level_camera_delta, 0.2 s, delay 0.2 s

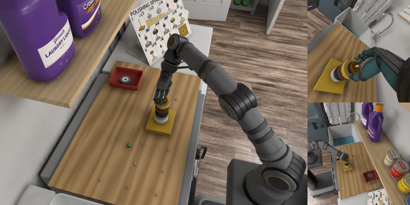R 55 720 634, 0 100 1, -54 0 -84, 43, tips 12 12 104, 20 67 105, 5 67 105. Base. Camera 902, 2 76 64, 100 -3 0

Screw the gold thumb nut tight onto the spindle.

R501501500500503500486t500506500i500491500m500491500 B500500500
